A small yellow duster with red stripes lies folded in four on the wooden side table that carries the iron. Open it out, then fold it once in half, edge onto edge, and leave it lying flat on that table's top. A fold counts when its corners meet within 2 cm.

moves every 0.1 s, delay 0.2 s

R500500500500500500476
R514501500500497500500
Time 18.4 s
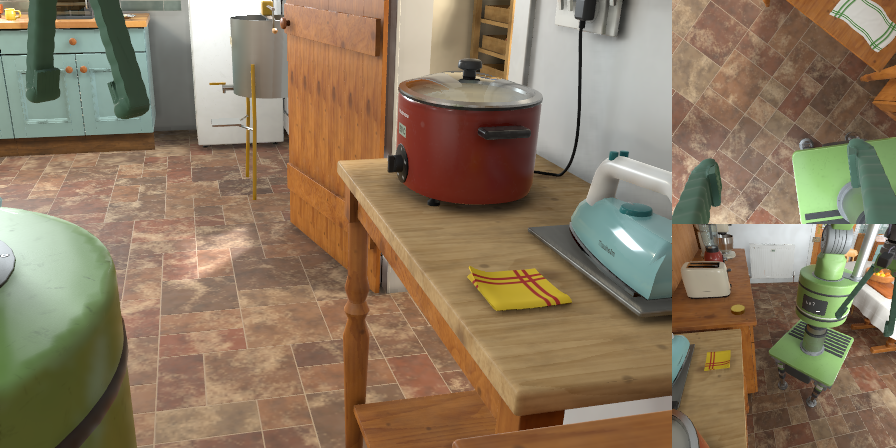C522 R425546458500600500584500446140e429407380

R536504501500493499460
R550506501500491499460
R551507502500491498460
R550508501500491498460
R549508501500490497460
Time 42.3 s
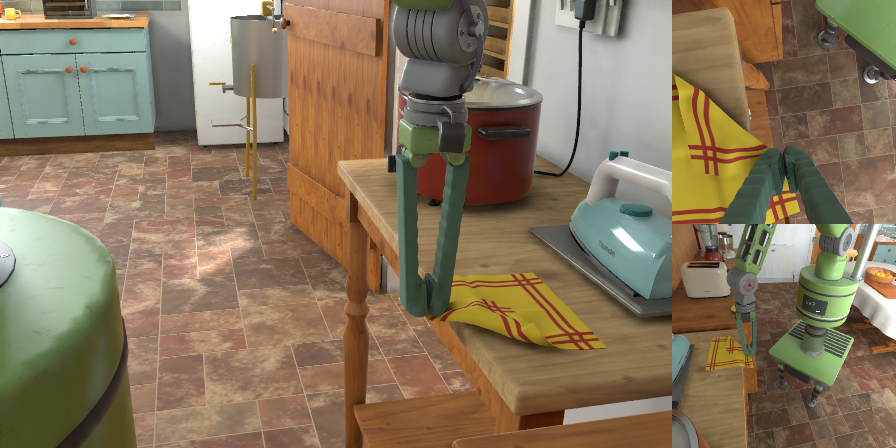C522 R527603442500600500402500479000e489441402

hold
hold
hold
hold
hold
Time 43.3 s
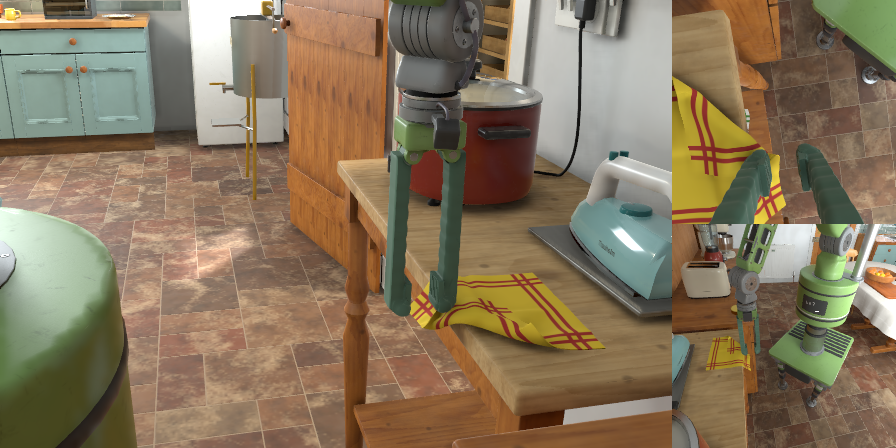C522 R526600441500600500402500479032e488439401

R512493499
R519495498500500500507
R528497497
R537498496500500500506
R544499495
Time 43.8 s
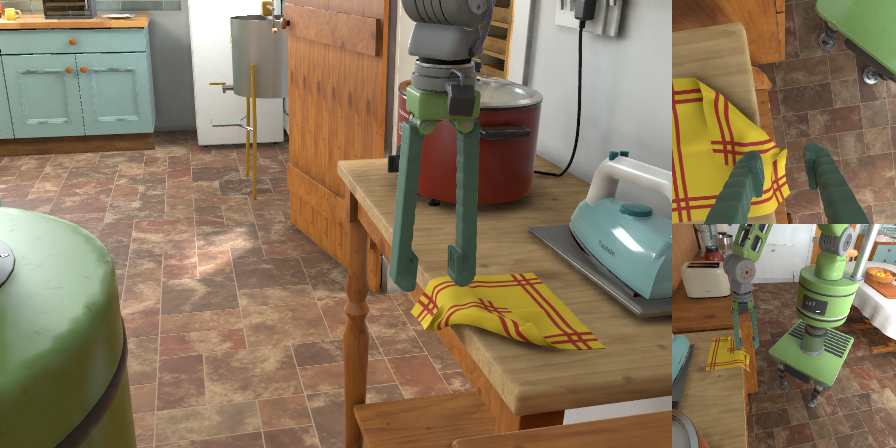C522 R531593441500600500402500479049e487436397

R544499495
R528499497
hold
hold
hold
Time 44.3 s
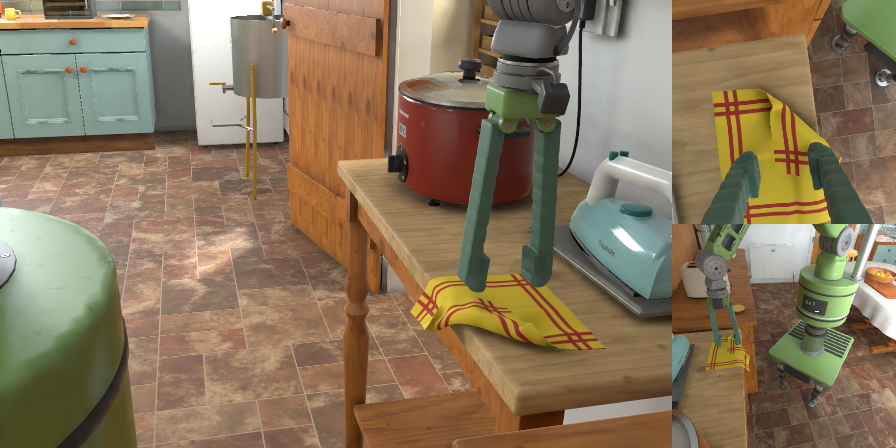C522 R551592439499600500402499479055e497443395

R516505505500500500472
R529510510500500500468
R527517508
R518518505
R509517502
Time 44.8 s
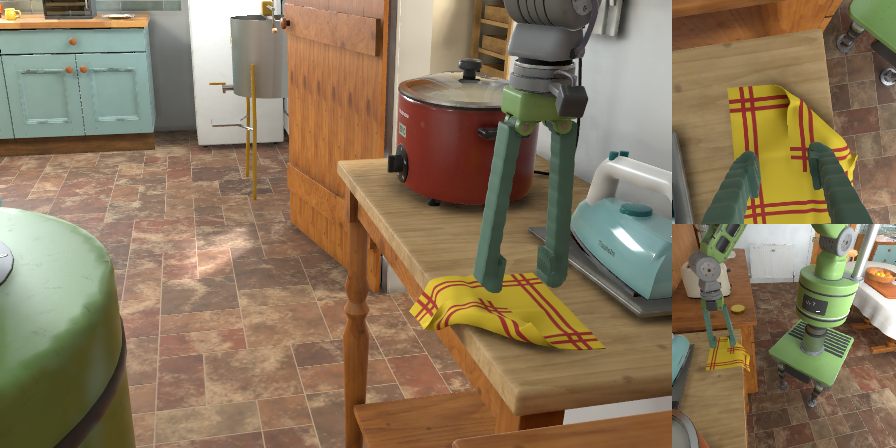C522 R558594441500600500402500479055e501448396

R504516501
R501510500
R498502500
R490502498
R481502497
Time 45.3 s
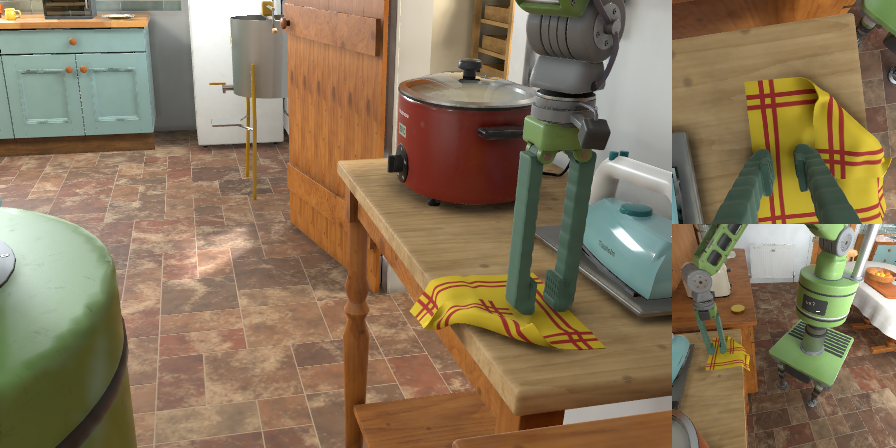C522 R563602443500600500402500479023e505457398

R476503496
R476503495
R476503495
R477503495
R485503497
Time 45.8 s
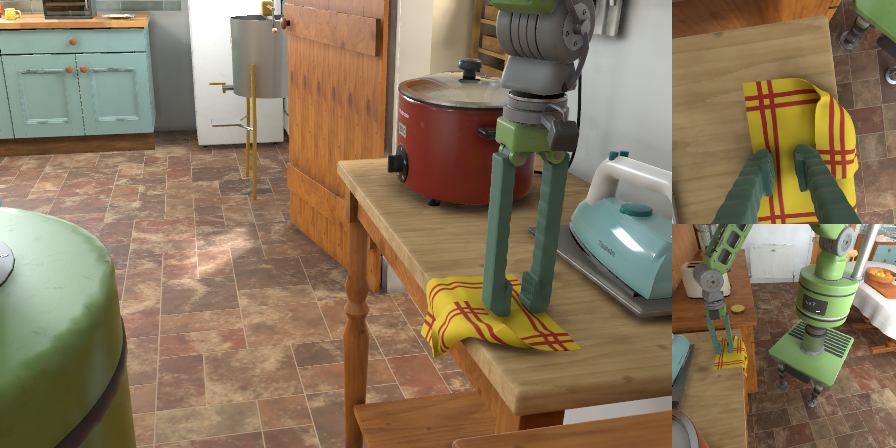C522 R554602441501600501402501479023e501451398

hold
hold
hold
hold
hold
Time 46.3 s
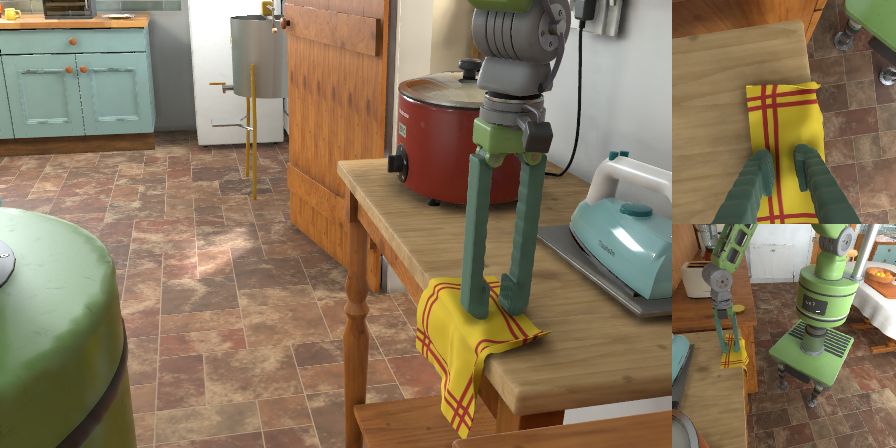C522 R549602440500600500402500479023e499448398

hold
hold
hold
hold
hold
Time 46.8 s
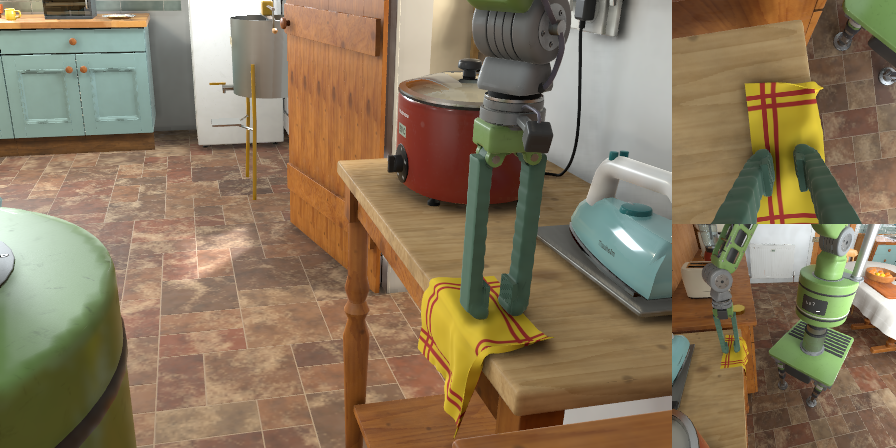C522 R549602440500600500402500479023e499448398

hold
hold
hold
hold
hold
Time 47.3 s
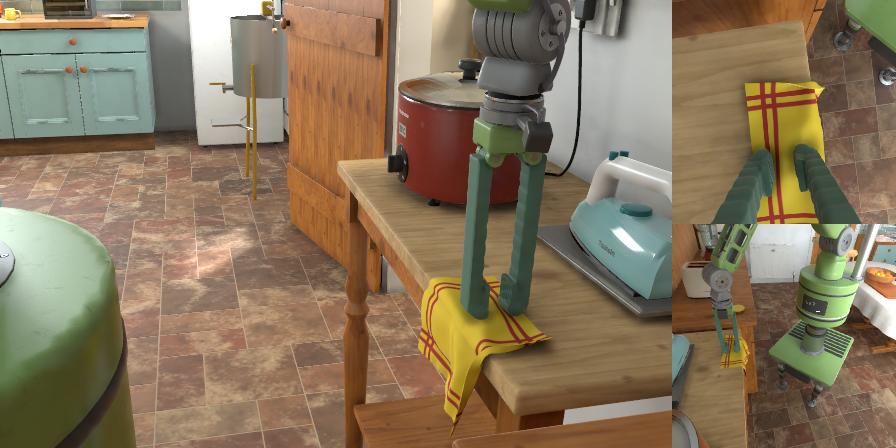C522 R549602440500600500402500479023e499448398

hold
hold
hold
R508503501
R517502503500499500500
R523502504500498500500
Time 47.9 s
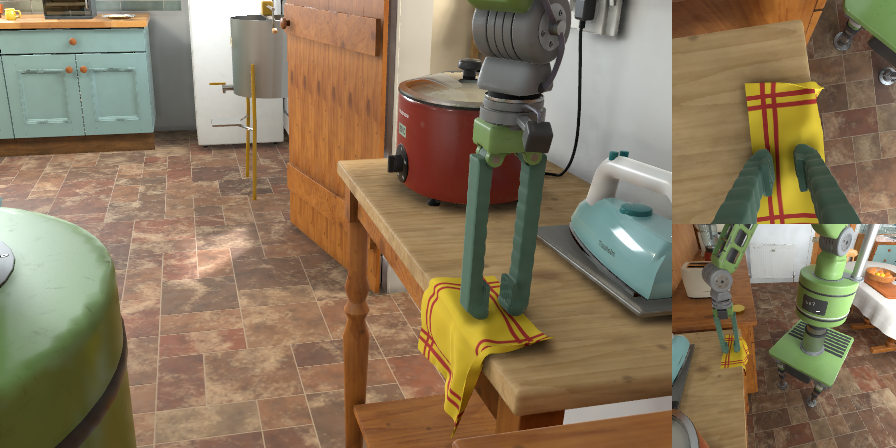C522 R549602440500600500402500479023e499448398

R523502504500498500500
R522503504500498500500
R522502504
R523502504500499499500
R521502504500498499500
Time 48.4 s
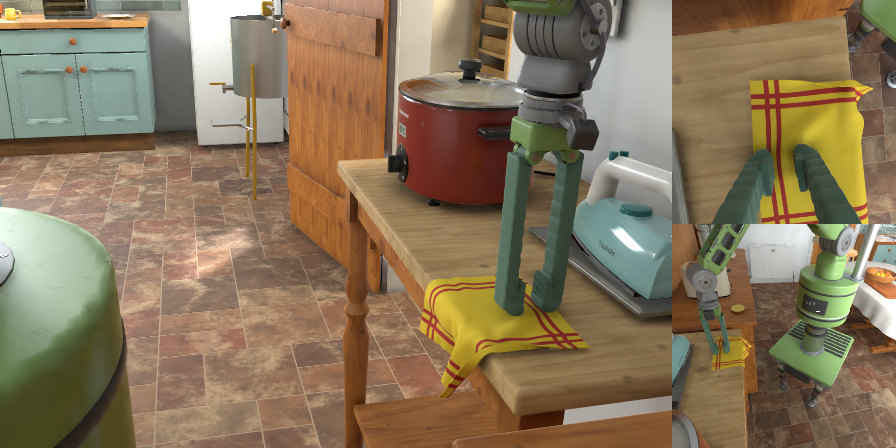C522 R561602442500600500403500476023e504455398

R513502502
hold
hold
hold
hold
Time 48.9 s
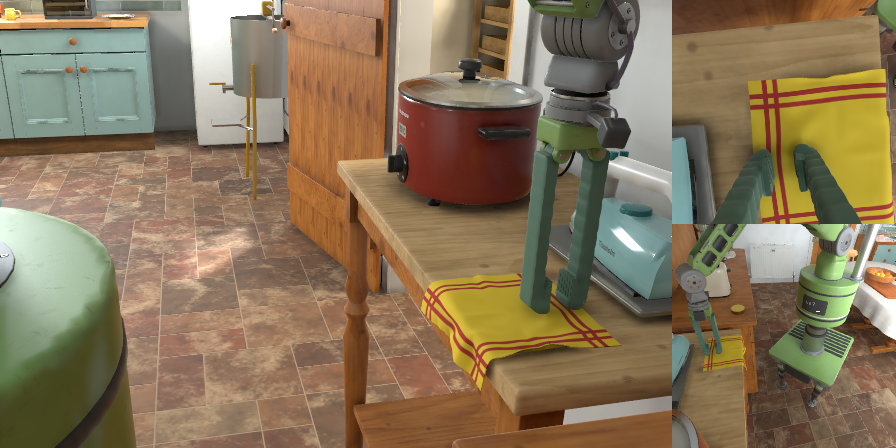C522 R568602444500600500403500474023e507460398

hold
hold
hold
hold
hold
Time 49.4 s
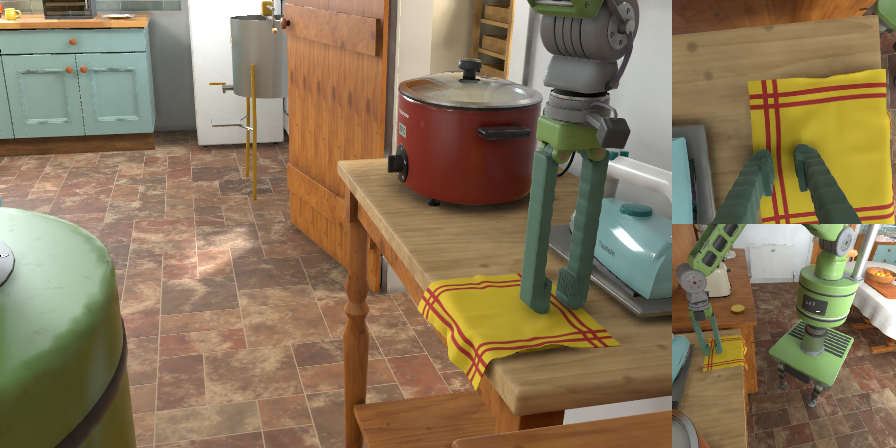C522 R568602444500600500403500474023e507460398

hold
hold
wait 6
R500495500
R498489499500500500527
R489487496500501500500
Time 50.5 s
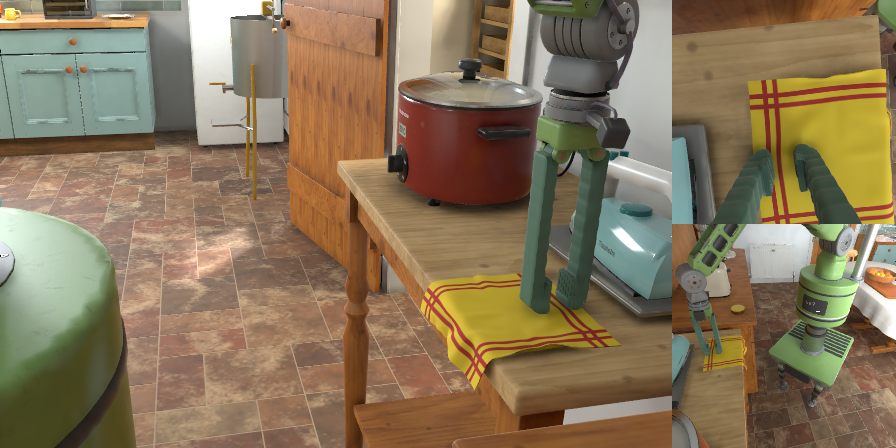C522 R568602444500600500403500474023e507460398

R478490492500503500532
R473495492
R473501493
R477507495
R482510497
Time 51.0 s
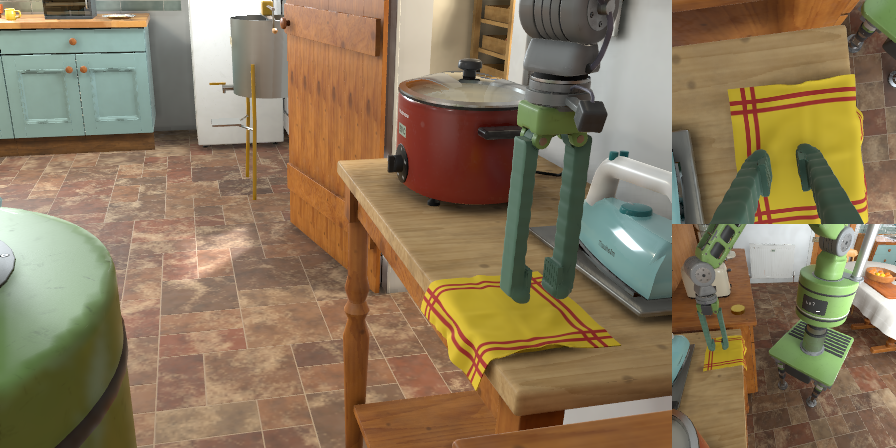C522 R560597441501600500403501477033e502450396

R491511498
R498511499
R500507500
R500503500500499501500
R501503500500493500500
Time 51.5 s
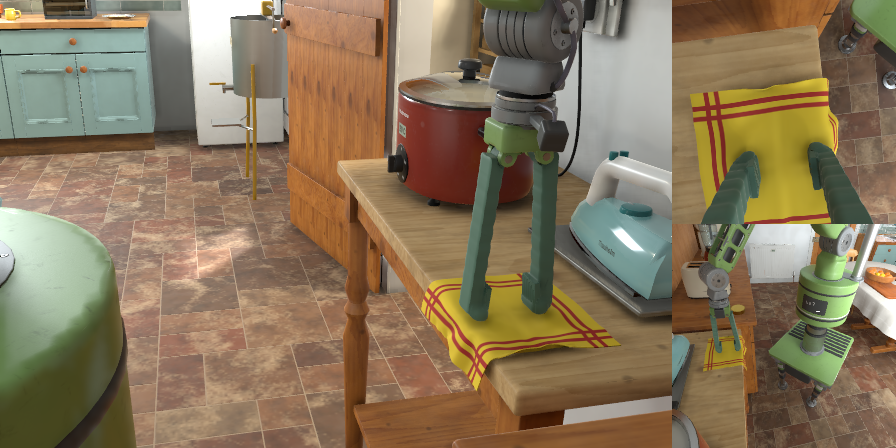C522 R552602439501600500403501477056e500449397

R502503500500487500500
R503503501500484500500
R503503500500483500500
R501503500500483500500
R500503500500483500500
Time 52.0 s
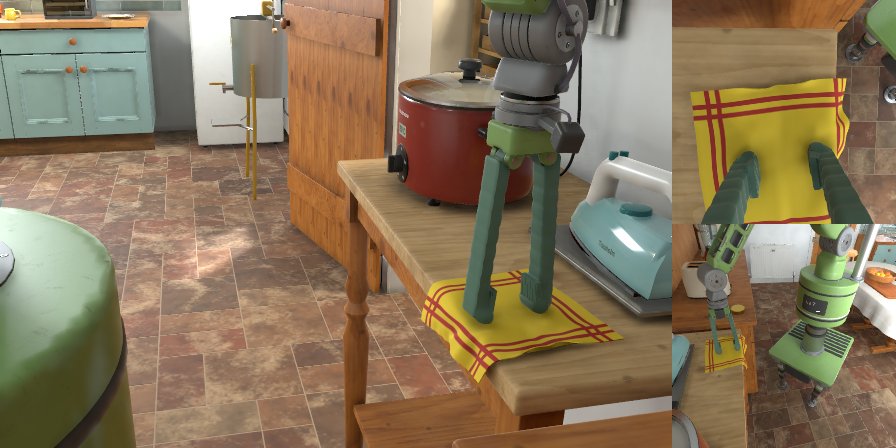C522 R553602439500600500408500461055e501450398

R500503500500483500500
R500503499500483500500
R500503499500482500500
R500503499500482500500
R500503500500483500500
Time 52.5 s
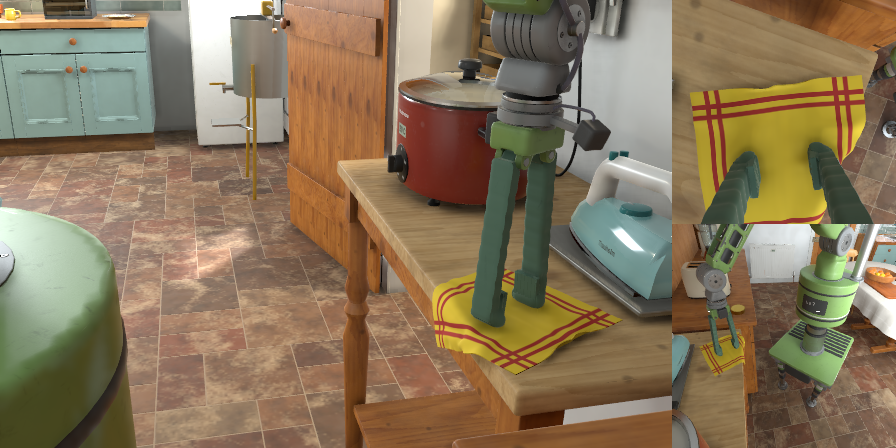C522 R553602440500600500425500434055e501450398

R500503500500483500500
R500503499500483500500
R500503499500483500500
R500503499500483500500
R500503500500483500500
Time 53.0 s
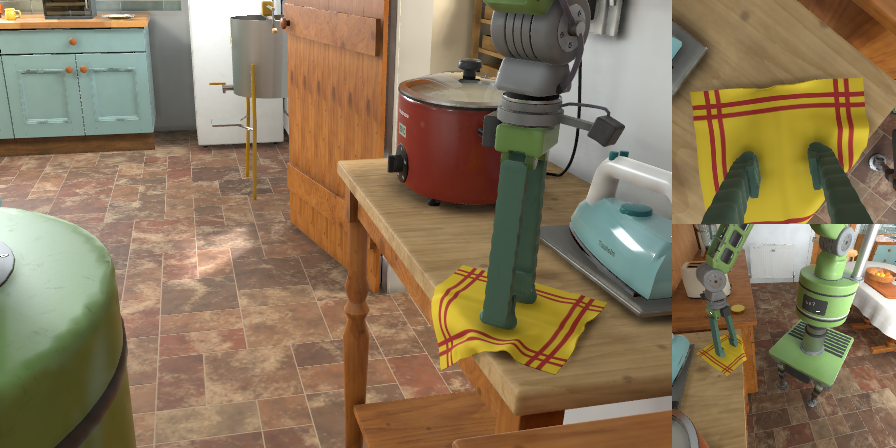C522 R553602439500600500450500413055e501450398

R499503500500483500500
R499503500500482500500
R500503499500482500500
R500503499500483500500
R500503500500483500500
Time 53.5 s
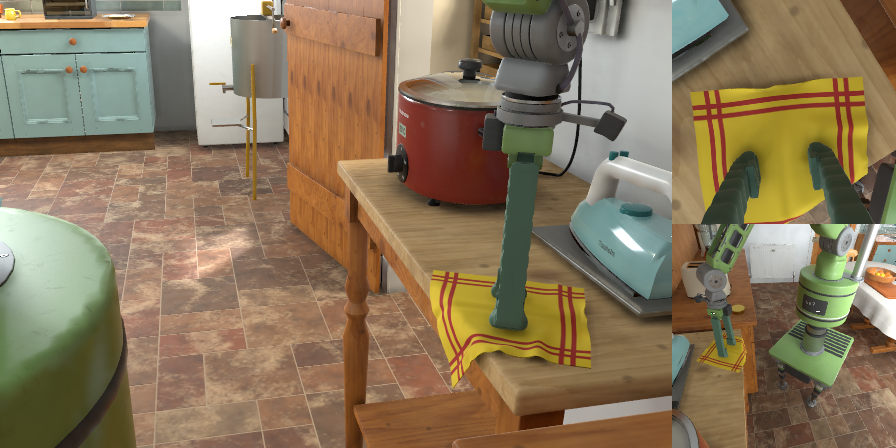C522 R553602440500600500481500402055e501450398

R500503500500483500500
R500503500500483500500
R500503499500483500500
R499503499500483500500
R499503499500483500500
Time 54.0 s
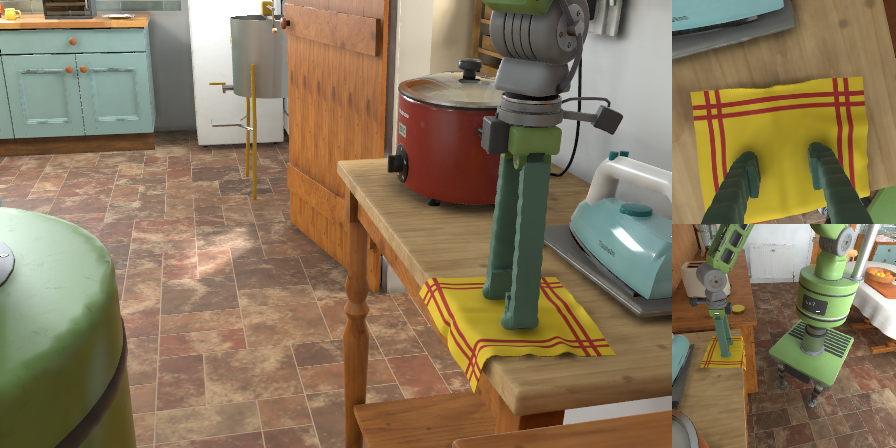C522 R553602440500600500513500401055e501450398

R500503500500483500500
R500503500500483500500
R499503499500482500500
R499503499500482500500
R500503500500483501500
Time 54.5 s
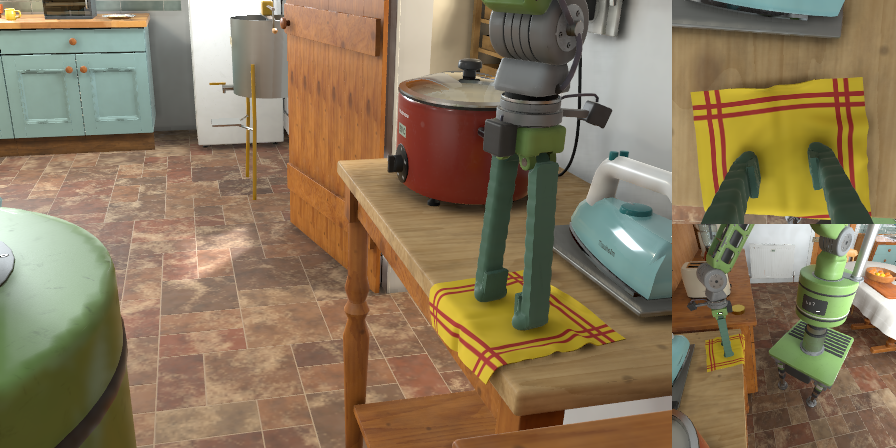C522 R553602440501600500544500410055e501450398

R500503500500483501500
R500503500500483500500
R500503500500483500500
R500503499500483500500
R500503499500483500500
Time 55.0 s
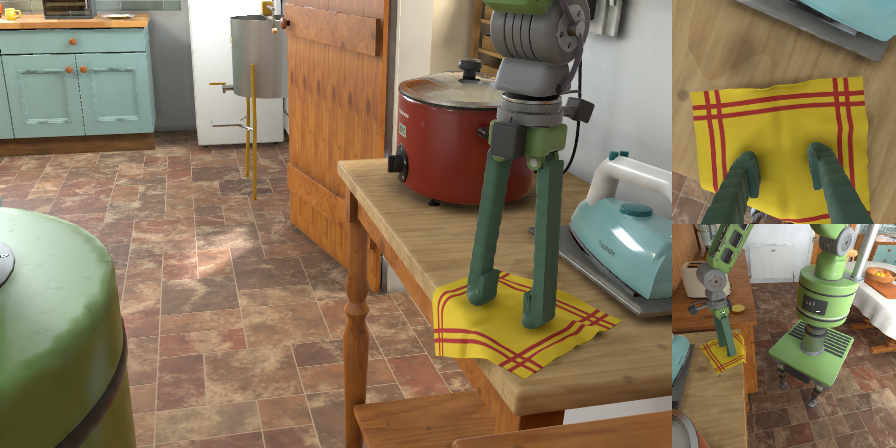C522 R553602440500600500570500429055e501450398

R500503499500483500500
R500503500500483500500
R501503500500483500500
R503503500499482500500
R504503500499482500500
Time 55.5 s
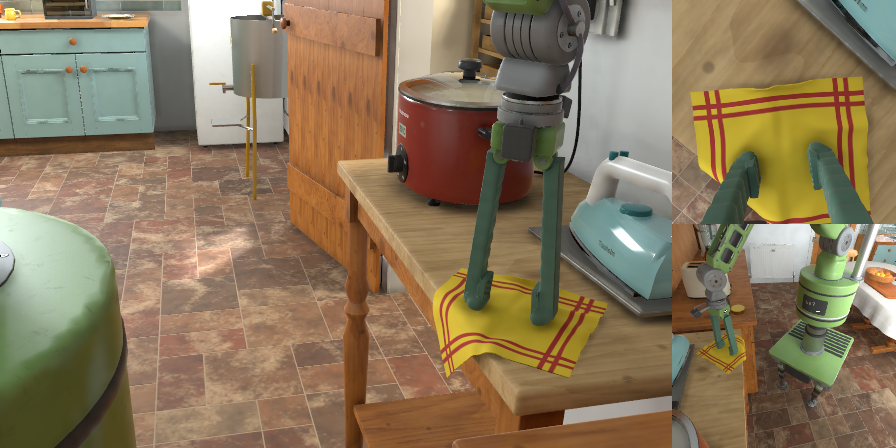C522 R553602440500600501589500455055e501450397

R504503500500483500500
R504503500500483500500
R504503500500483500500
R504503500500483500500
R504503500500483500500
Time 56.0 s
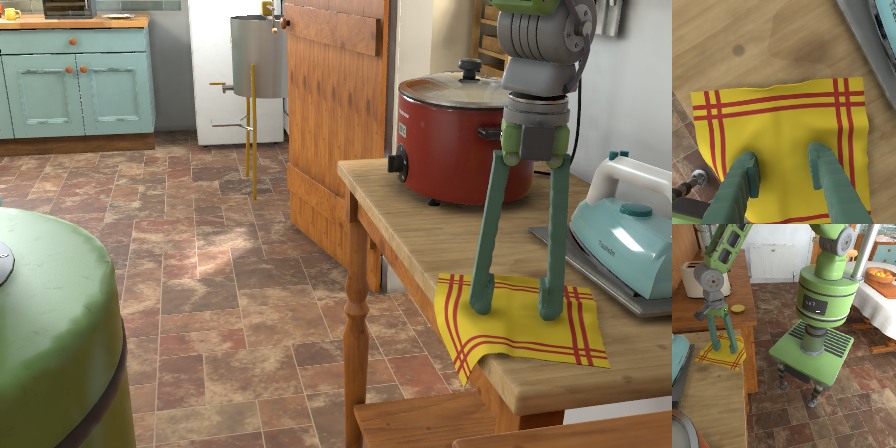C522 R555602440500600500599500486055e502451398

R504503501500483500500
R504503501500484500500
R503503500500490500500
hold
hold
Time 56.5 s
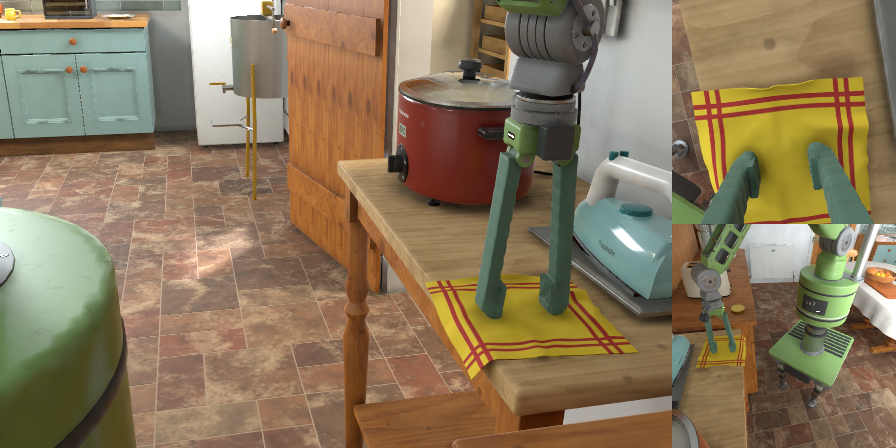C522 R557602440500600500598500518055e503453398

hold
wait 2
R500503500500498500500
R500503500500496500500
R500503500500496500500
R500500499500497499500
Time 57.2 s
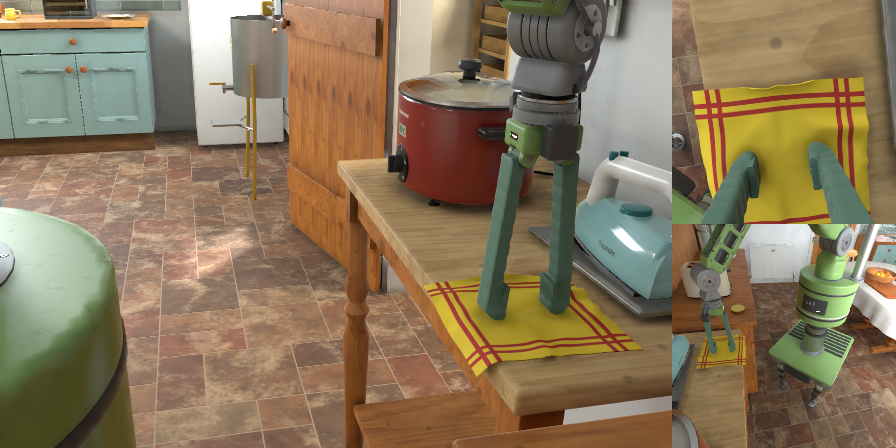C522 R558602440500600500597500522055e503453397

R499489499501499495500
R497478499502501491490
R490476497502502486493
R485483495502502482485
R485491496502502485500
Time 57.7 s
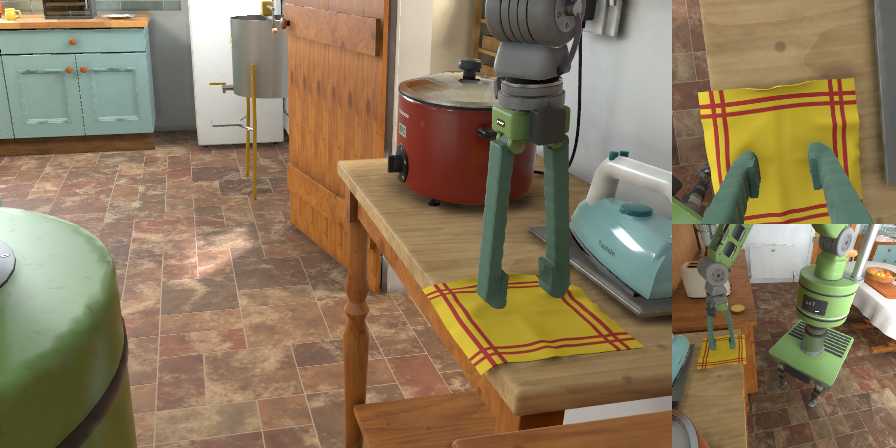C522 R557596440510599503597489524055e499446396

R488495498502501491500
R492498498501501494500
R492499498501501494500
R490499498501501493500
R490498497501501494500
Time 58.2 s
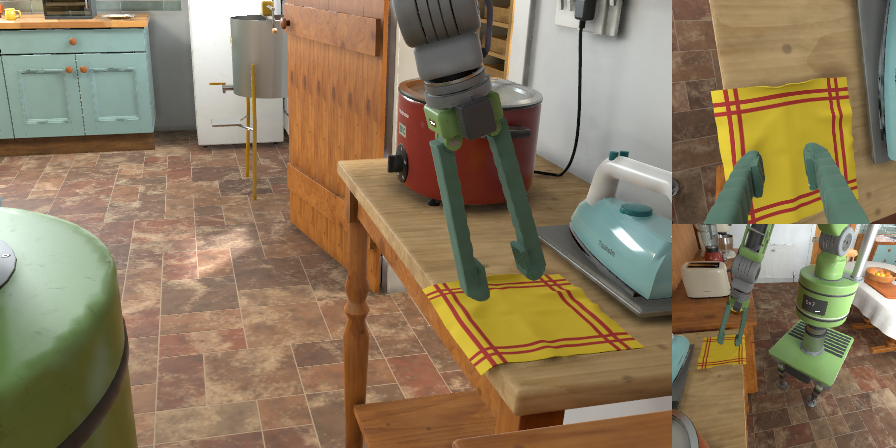C522 R550592438532595507592468521043e486433395

R491498497501501494500
R491499498501500493500
R491500499501500492500
R490501498502500491500
R490501499502500490500
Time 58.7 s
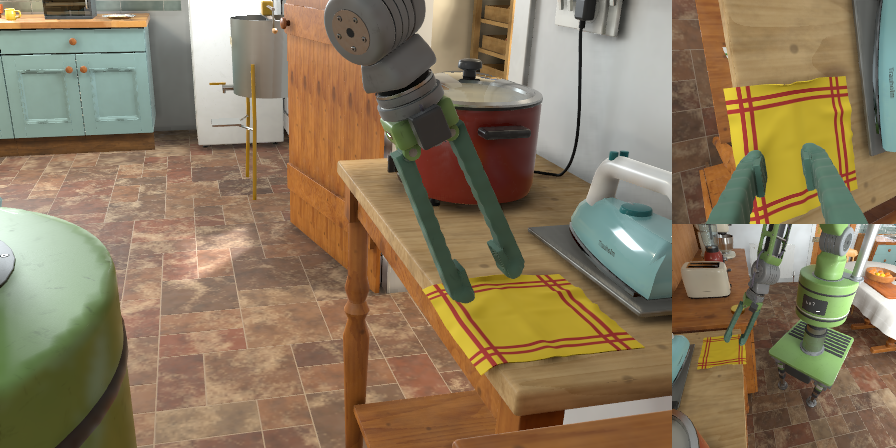C522 R544591436544590509588456519040e481431397

R490501500502500490500
R488503498502501489500
R483508496503501484500
R478513497504500478500
R477518498505500477500
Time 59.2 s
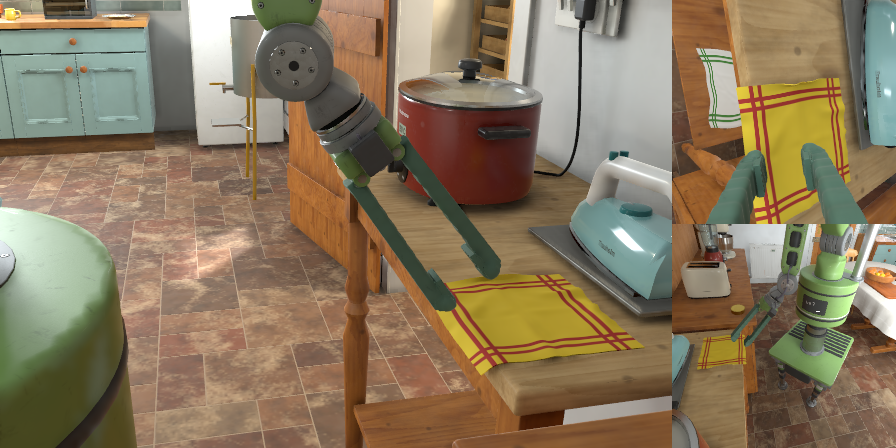C522 R538592435561578512577438516040e475433404

R480518497505500479500
R489510496502500487500
R497503499
R501501499500500499500
hold
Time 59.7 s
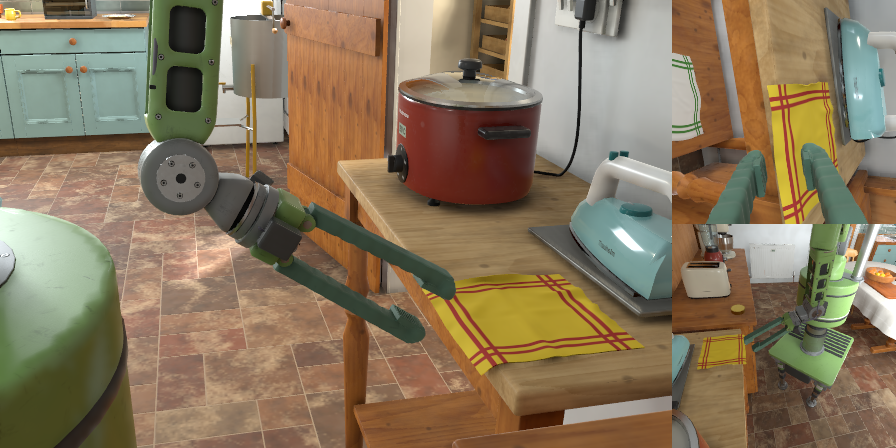C522 R528600434582554518553416511040e465459429

hold
R503509500
R507517501
R510514501
R511505502
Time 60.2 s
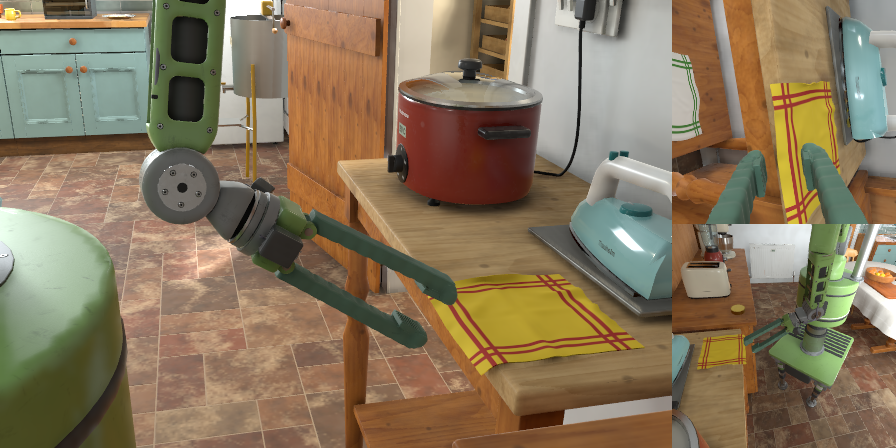C522 R529602434582554518553416511040e465461431

R513501502
R515501503500500500480
R510500502
R503497500500500500472
R499496500
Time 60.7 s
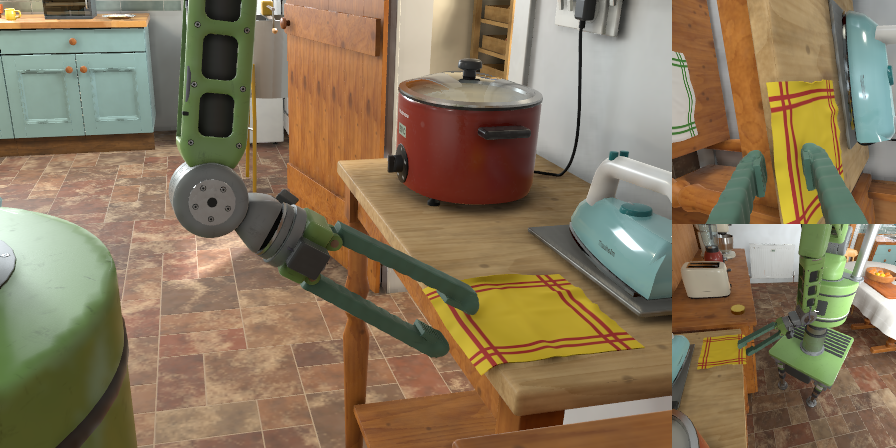C522 R536605435583554517552416511040e472465430

R500497500
R500498500
hold
hold
R500500500500500500493
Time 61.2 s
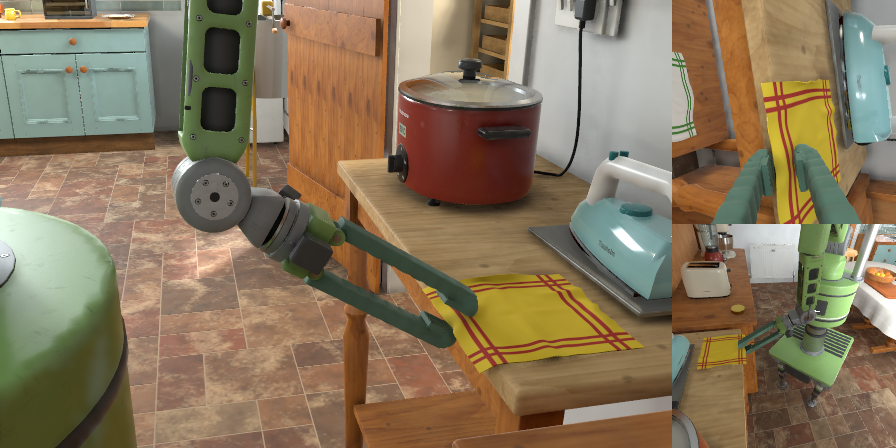C522 R537604435583554518552416511019e472463429

R500500500500500500494
hold
R500500500500500500495
hold
hold
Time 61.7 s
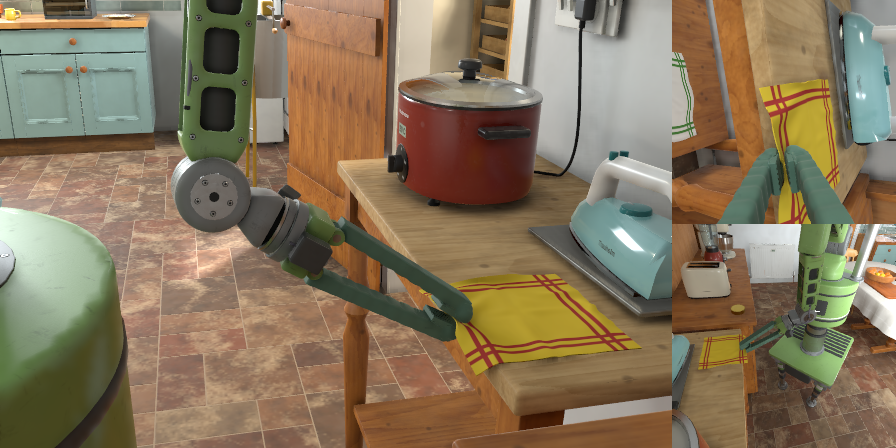C522 R537604435583554518552416511002e472463429

hold
hold
hold
hold
hold
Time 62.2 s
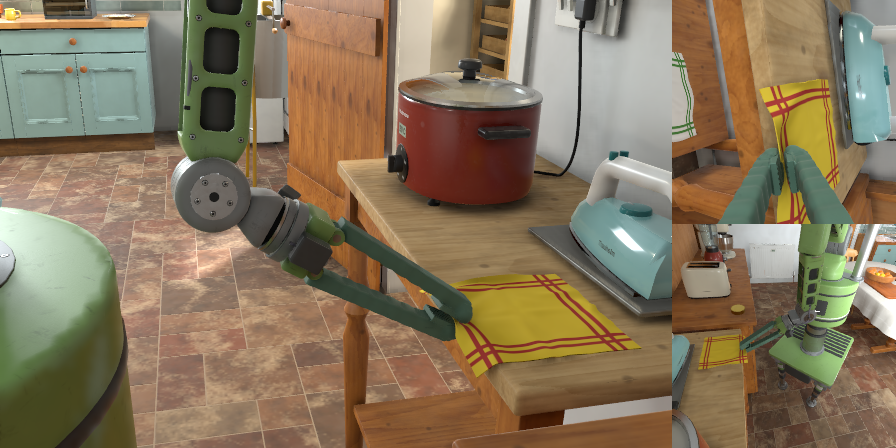C522 R537604435583554518552416511002e472463429

hold
hold
hold
hold
hold
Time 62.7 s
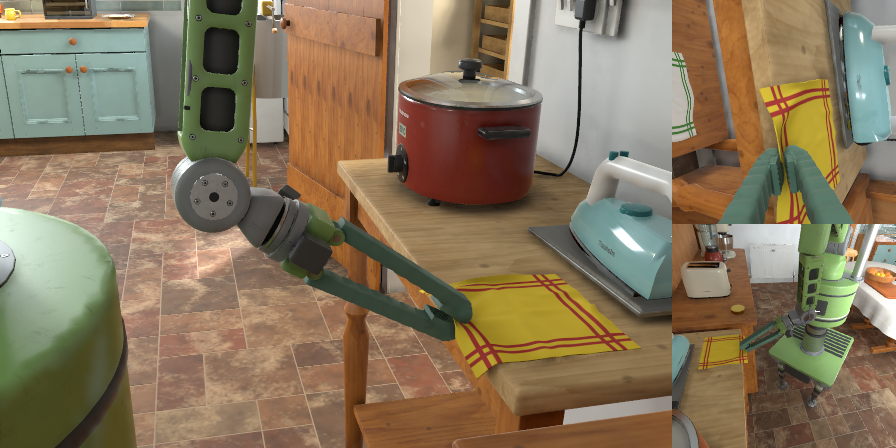C522 R537604435583554518552416511002e472463429

hold
hold
hold
hold
hold
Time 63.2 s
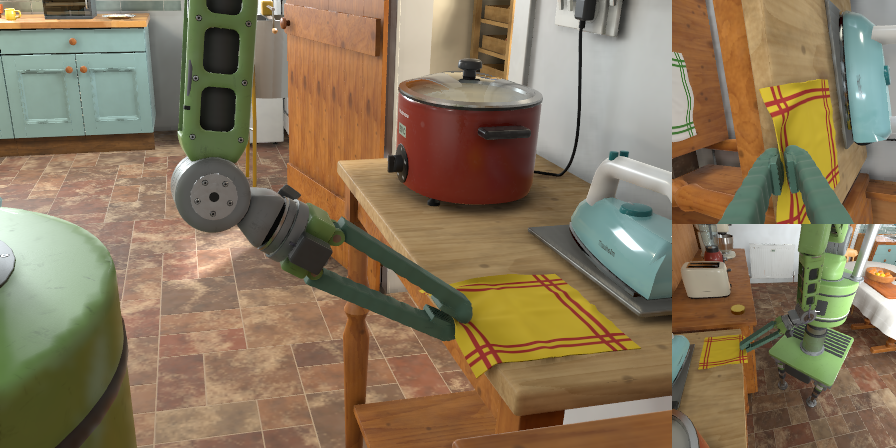C522 R537604435583554518552416511002e472463429

hold
hold
hold
hold
hold
hold
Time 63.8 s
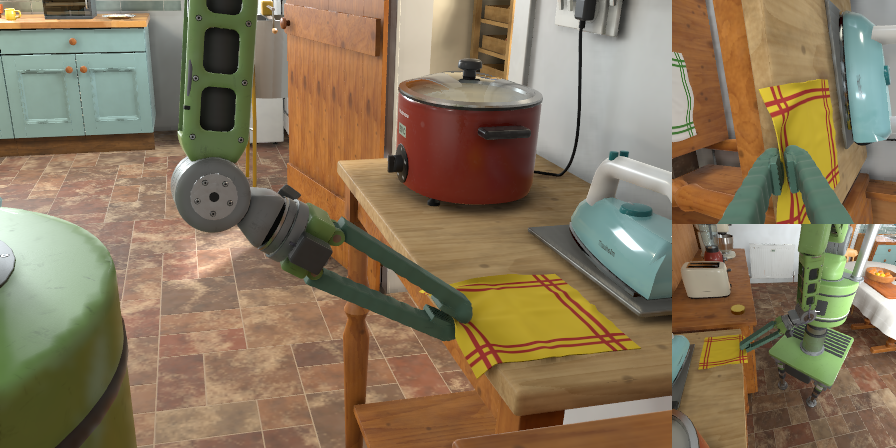C522 R537604435583554518552416511002e472463429

hold
hold
R501498501499500507500
R501496500498500513500
R501495499497500515500
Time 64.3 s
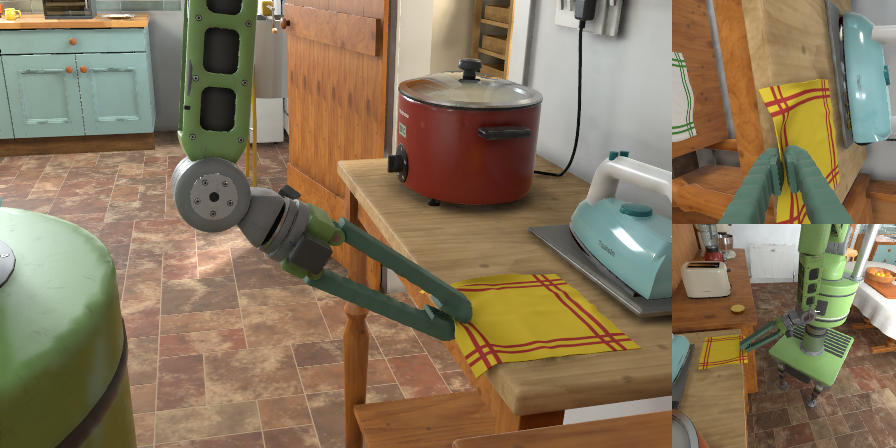C522 R537604435583554518552416511002e472463429

R500495500497500515500
R501496501497500516500
R501496500497500516500
R501496499497500515500
R501496500497500515500
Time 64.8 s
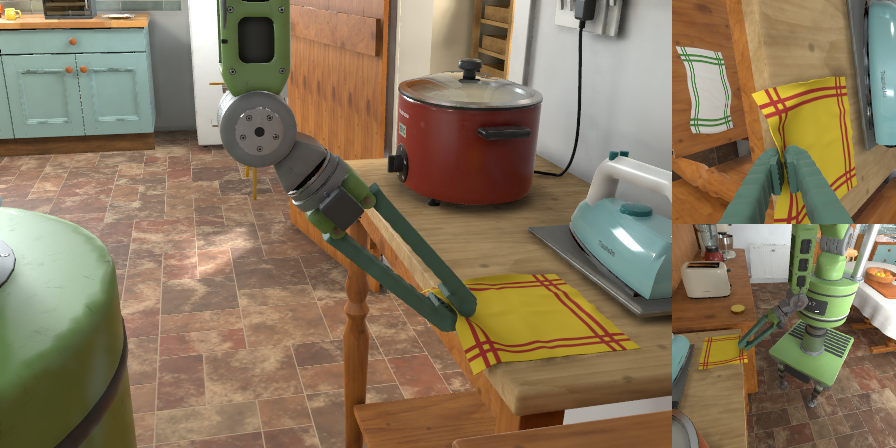C522 R537601435566574514572432515002e476445415

R502496500497500515500
R502497500498500514500
R501498500498500511500
R500499501499500508500
R500499500499500507500
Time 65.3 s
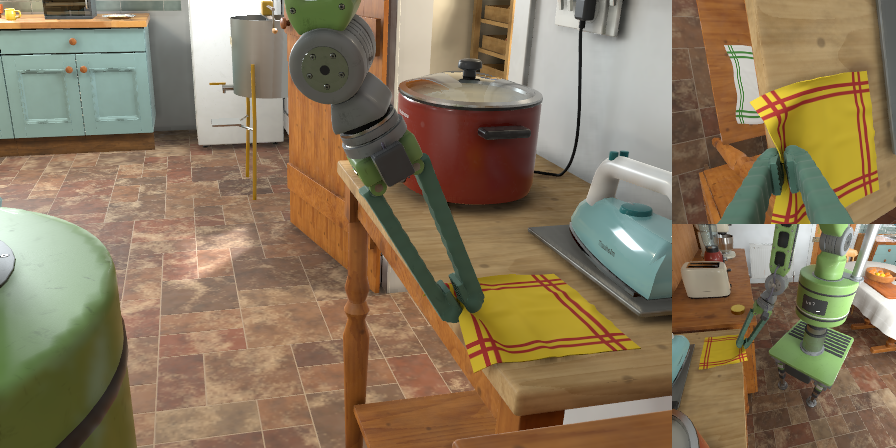C522 R538599435544590509588456518002e481435402

R501499499498500507500
R501499500499500506500
R501500499499500506500
R502500499498499507500
R501500500498499507500
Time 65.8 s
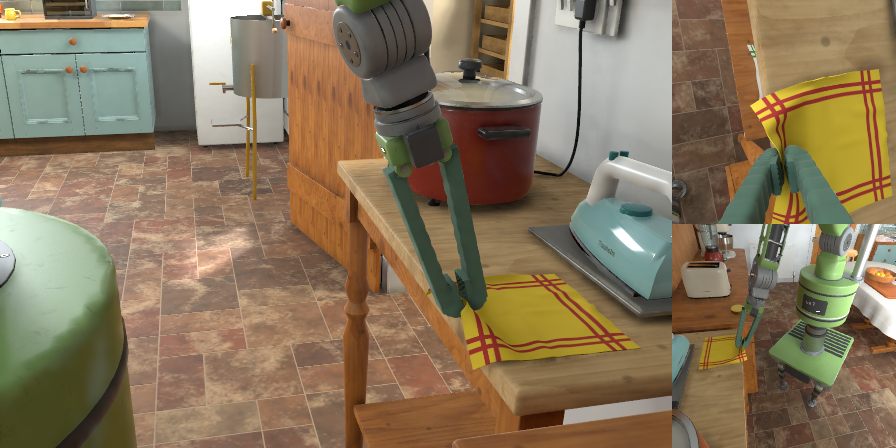C522 R538598436531595507593468519002e483434398

R500500501499500507500
R501499500498500510500
R502498500498500514500
R502499501498500515500
R503499502498500515500
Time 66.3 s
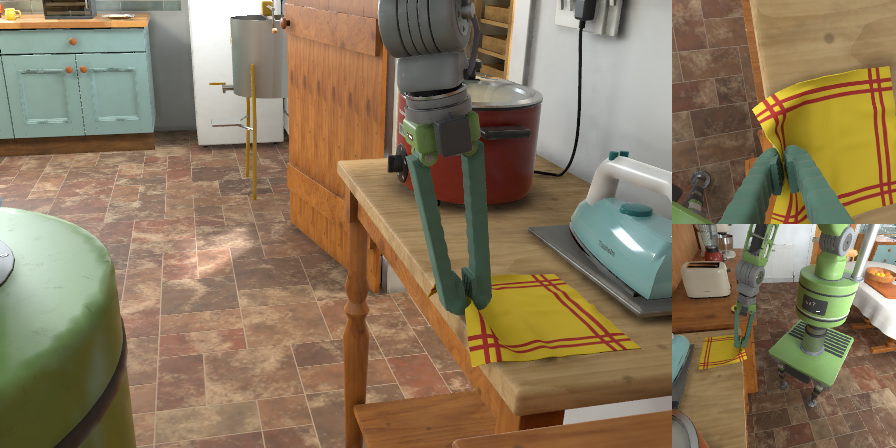C522 R539598435518598503596482520002e487435397

R505498502497500517500
R507498501497500518500
R509499502497500518500
R510498502497500516500
R512497502498500511500
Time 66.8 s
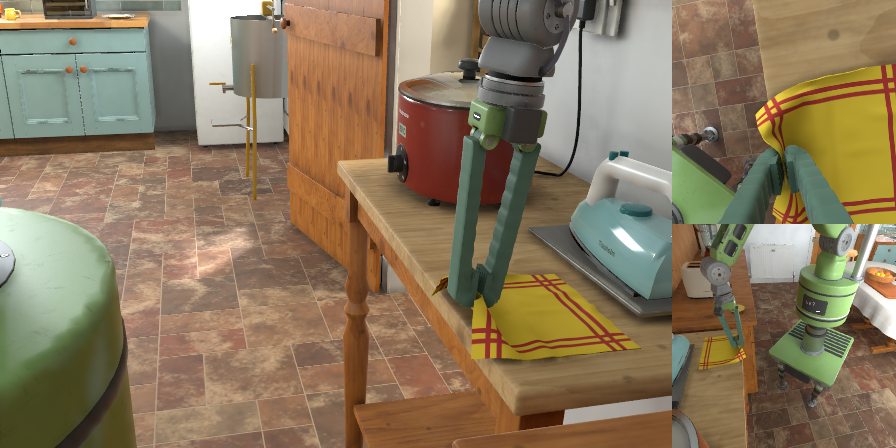C522 R542597436487599497597514520002e499447396

R514497502499500506500
R517495502500500501500
R521494503501500498500
R523493504501500496500
R524494505501500494500
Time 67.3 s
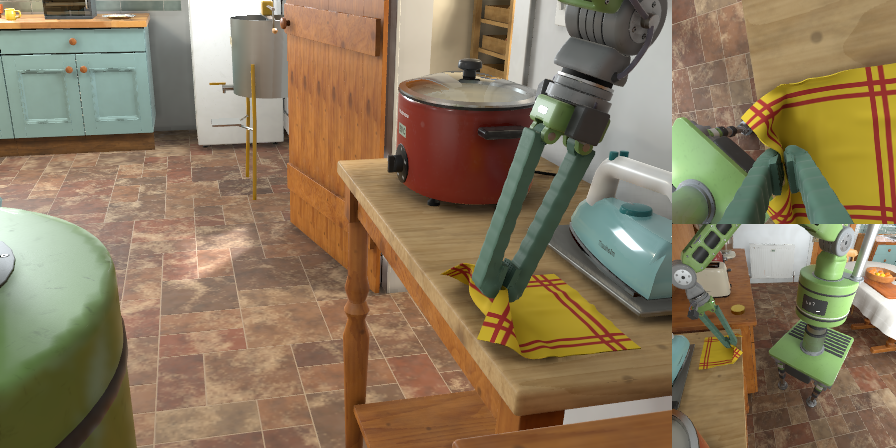C522 R549595438469595493593531520002e509463397

R524496505502500491500
R523497504502500488500
R522500504502500489500
R521504504502500491500
R519509503501500493500
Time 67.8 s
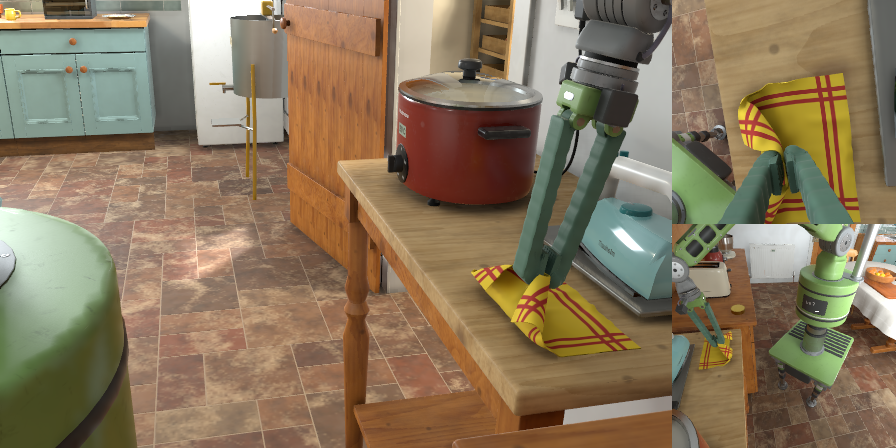C522 R562592441482598497596518521002e509461396

R516510503501500493500
R513511503501500494500
R511511502501500495500
R509511502501500495500
R506511501501500496500
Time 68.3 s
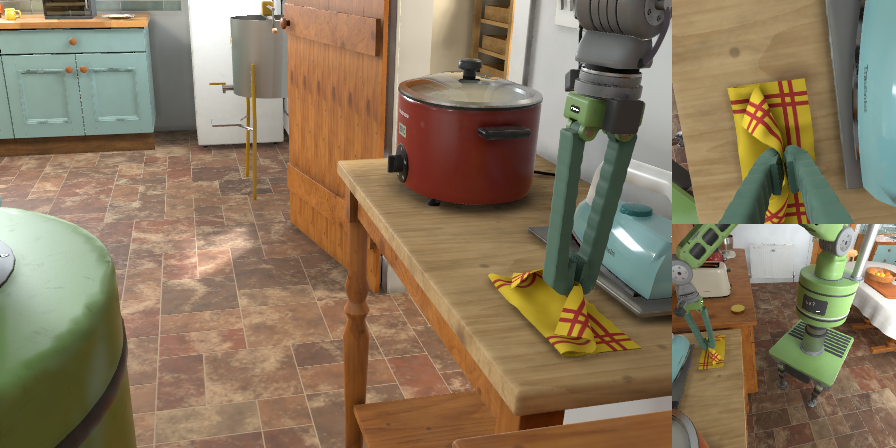C522 R572596443495600499598505521002e509462397

R503507501
hold
hold
hold
hold
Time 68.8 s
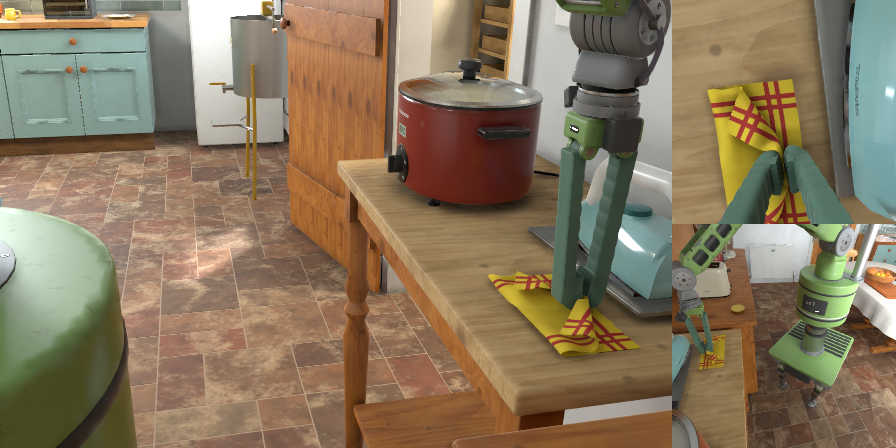C522 R575601443500600500598500521002e510464397

hold
hold
hold
hold
hold
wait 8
